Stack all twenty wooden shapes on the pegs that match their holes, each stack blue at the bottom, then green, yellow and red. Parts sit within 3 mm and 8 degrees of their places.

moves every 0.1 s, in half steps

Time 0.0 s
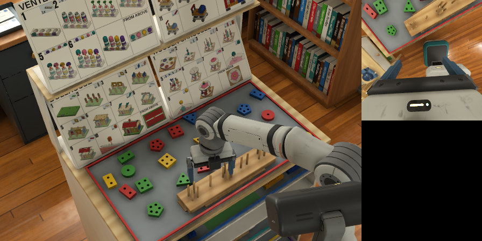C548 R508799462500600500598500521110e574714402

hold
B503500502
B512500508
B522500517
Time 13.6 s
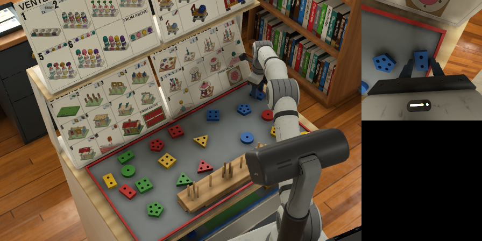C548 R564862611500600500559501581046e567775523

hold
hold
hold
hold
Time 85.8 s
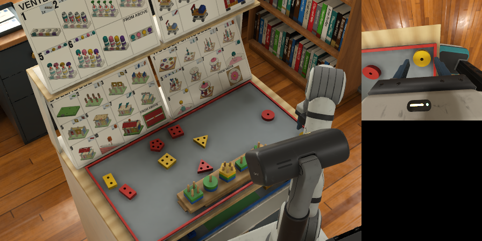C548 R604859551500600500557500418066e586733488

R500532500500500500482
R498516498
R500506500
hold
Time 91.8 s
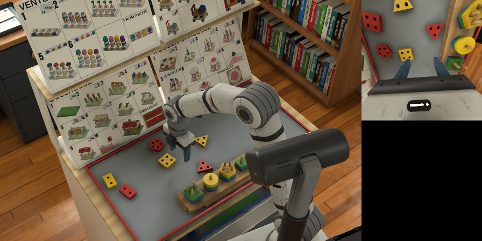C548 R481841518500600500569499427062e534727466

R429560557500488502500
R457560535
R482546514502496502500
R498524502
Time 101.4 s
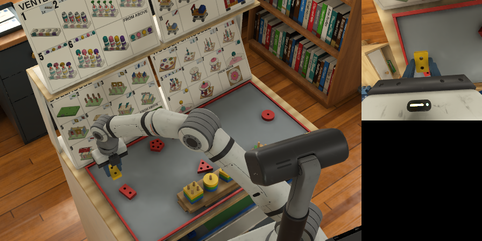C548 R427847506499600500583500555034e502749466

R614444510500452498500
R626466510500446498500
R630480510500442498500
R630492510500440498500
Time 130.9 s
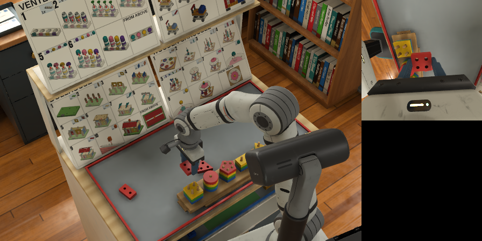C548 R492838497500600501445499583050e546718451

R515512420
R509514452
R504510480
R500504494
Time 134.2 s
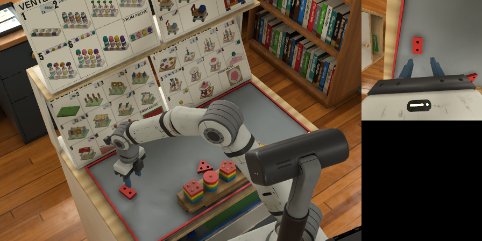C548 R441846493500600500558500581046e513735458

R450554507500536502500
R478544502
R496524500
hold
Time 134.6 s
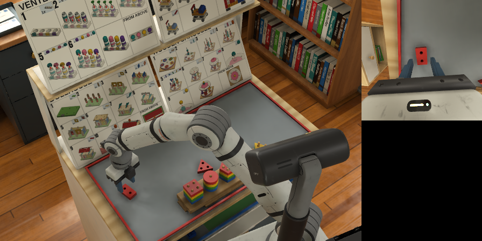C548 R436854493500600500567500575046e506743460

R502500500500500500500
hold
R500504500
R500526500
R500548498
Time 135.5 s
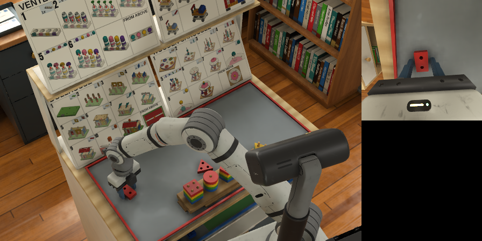C548 R436863493500600500567500575042e502747462

hold
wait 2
R500498500500500500496
R500494500
R500486500
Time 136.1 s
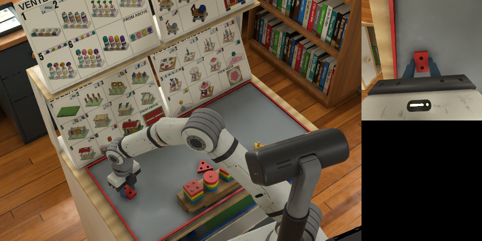C548 R436863493500600500567500575034e502747462

R504466502
R512442502500498500500
R536420507500490500500
R562408513500480500500
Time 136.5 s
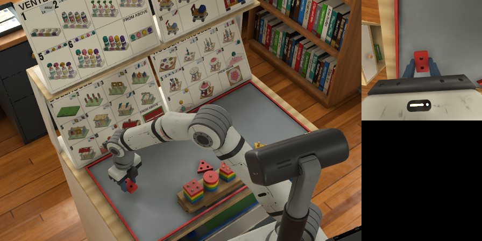C548 R439852494500600500564500577034e508740460

R590418518500466500500
R608440522500454498500
R618466524500448498500
R624482526500448498500
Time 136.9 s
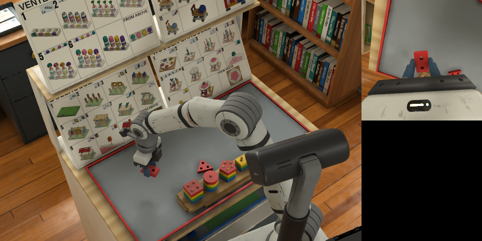C548 R461838499499600500538500593034e526727457

R628494526500448498500
R628500526500446498500
R629502528500446500500
R629500528500446500500
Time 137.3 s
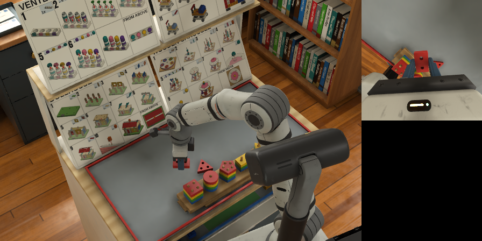C548 R488838505499600499499501600034e542721456

R629500528502446498500
R630500526502446498500
R628502526502448498500
R626502526500452498500
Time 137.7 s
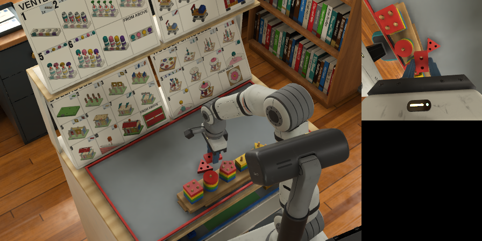C548 R516838510499600500461500592034e555717453

R620506526500464498500
R610510524500476498500
R582514518502488498500
R550516511
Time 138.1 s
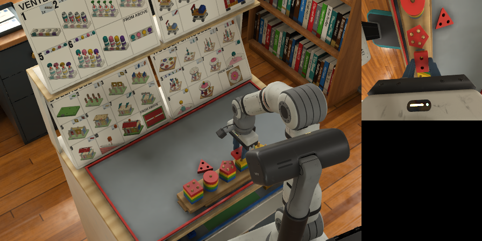C548 R538839515499600500444500583034e562716452

R522510506500498498500
hold
hold
hold
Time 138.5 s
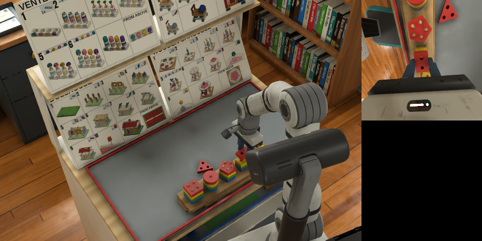C548 R541841516500600500443500582034e562716453

R500508502
R502516502
R502522500
R500524500
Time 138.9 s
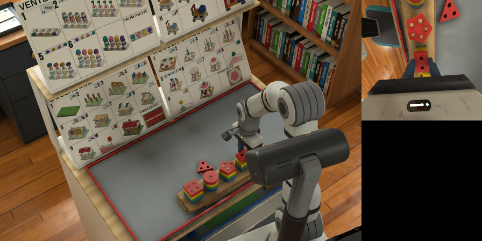C548 R541844516500600500443500582034e561717456

R500524500
R500520500
hold
R500502500
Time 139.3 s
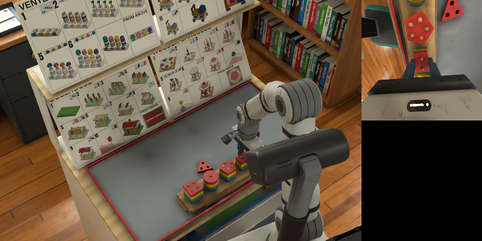C548 R541848516500600500443500582034e560718459

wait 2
R500500500500500500515
R500498500500500500510
hold
R500496500
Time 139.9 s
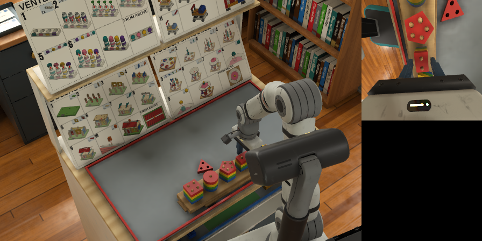C548 R541847516500600500443500582045e560718459

R500492500
R498486500
R492472500
R482460502500504500516
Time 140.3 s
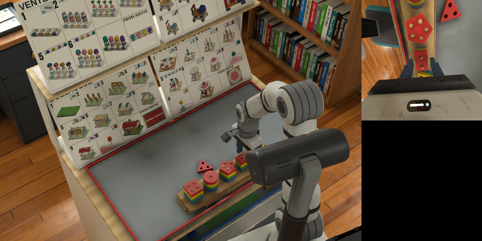C548 R540844516500600500443500582044e561717456

R446466507500512500500
R410484512500520500500
R384504518500528500500
R378520516500534500500
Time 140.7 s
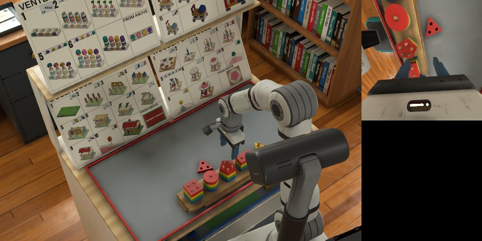C548 R523840518500600500455500589060e555718458

R390542512500534500500
R410560510500528502500
R446560507500518502500
R478546504
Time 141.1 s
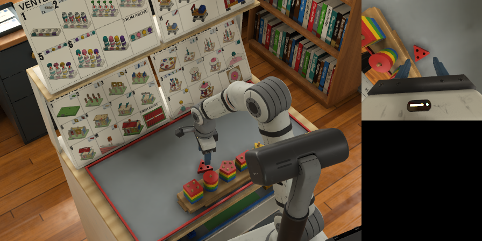C548 R505851520501600500474500597060e542725468

R496524500
hold
hold
hold
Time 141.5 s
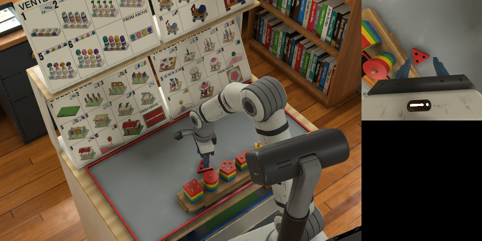C548 R504854520500600500474500597060e541726470

R500528502
R500552500
R500548500
R502528500
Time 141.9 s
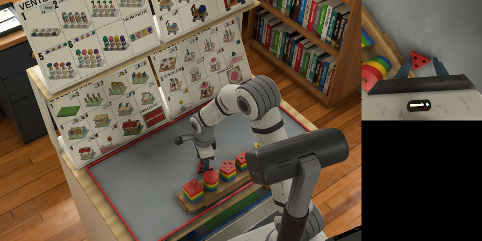C548 R504862520500600500474500597060e538729474

R502512498
R500506500500500500490
R500504500
R500502500
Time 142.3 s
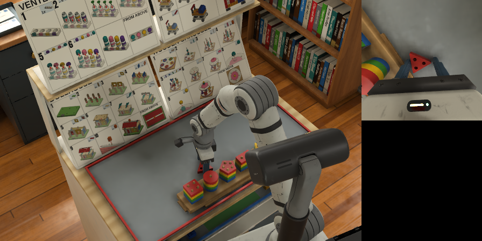C548 R504864520500600500474500597058e537730475

hold
hold
hold
R500498500500500500496
R500494500
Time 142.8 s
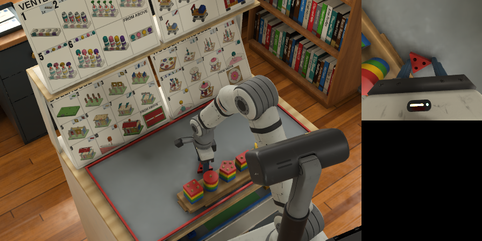C548 R504863520500600500474500597054e537730475

R502486500
R504464500
R510440502500498500500
R532414505500492500500
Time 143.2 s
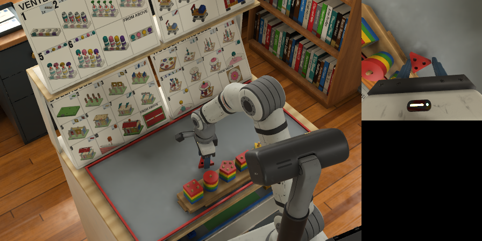C548 R506854521500600500473500596054e541727471

R558402509500484500500
R588418514500478500500
R610446518500474498500
R624474520498474498500
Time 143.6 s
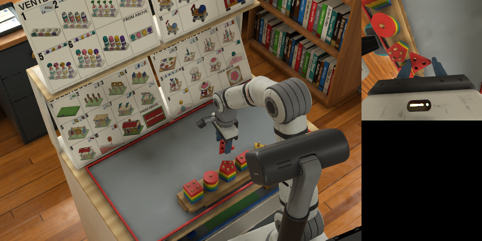C548 R526839524500600500457500590054e554719461

R628490520500474498500
R626502518500478498500
R616508516500482498500
R586514512500488498500
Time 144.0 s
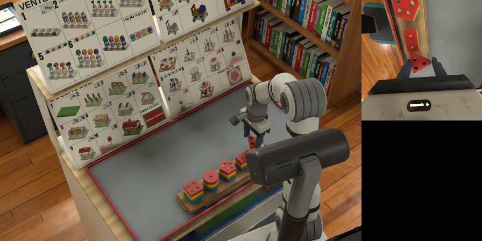C548 R551839528499600500445500583054e563718460

R552516509
R522512504
hold
R502500500
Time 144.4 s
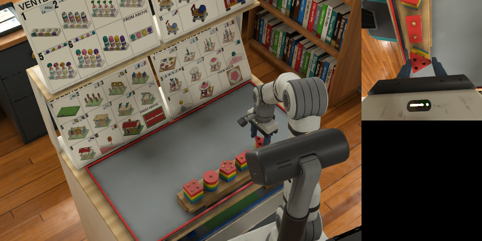C548 R555841529500600500443500582054e565718462

hold
hold
hold
R500508500
R502518500
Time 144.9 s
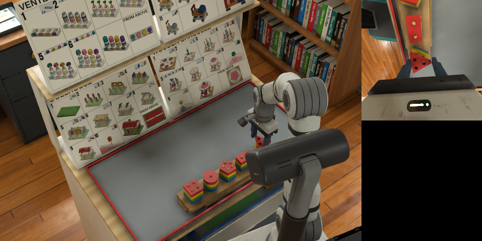C548 R555841529500600500444500583054e565719462

R502522500
R502522498
R500522500
R500520500
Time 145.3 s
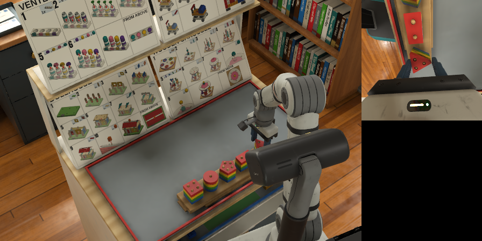C548 R556846529500600500444500583054e565720466

R500512500
hold
hold
R500498500500500500514
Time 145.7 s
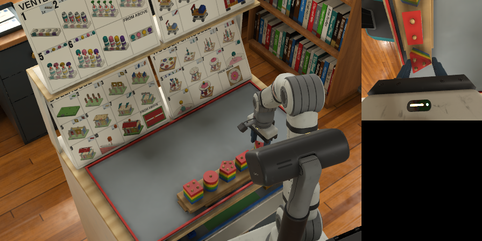C548 R556848529500600500444500583054e565720467

R500498500500500500510
R500498500
R502496500
R502492500
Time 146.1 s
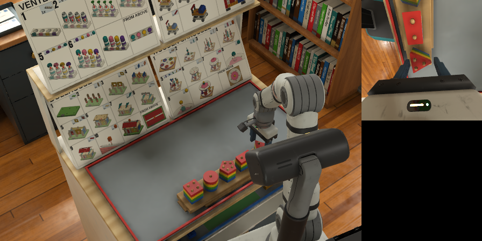C548 R556847529500600500444500583064e565720466

R500484500
R500462500
R500438498
R506414488
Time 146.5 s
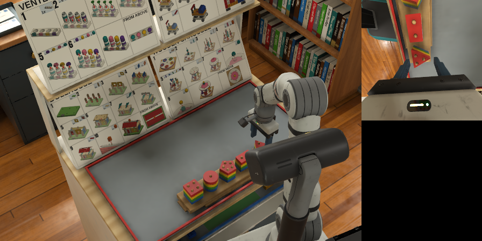C548 R556839529500600500444500583064e566718461

R512406480
R514424480
R512454484
R506480492
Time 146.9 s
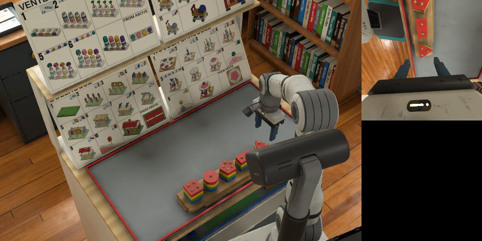C548 R558824525500600500444500583064e568715447

hold
hold
hold
hold
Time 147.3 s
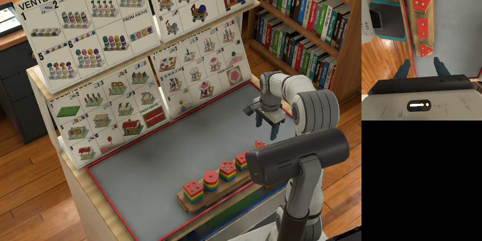C548 R559823525500600500444500583064e568715446

hold
hold
hold
hold
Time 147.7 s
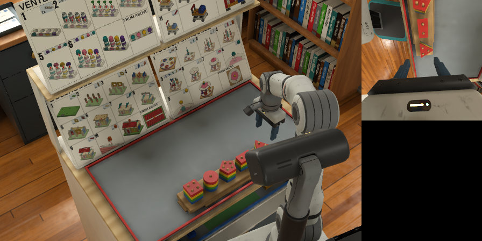C548 R559823525500600500444500583064e568715446

hold
hold
hold
hold
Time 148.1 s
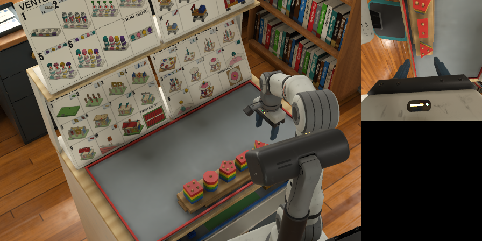C548 R559823525500600500444500583064e568715446

done
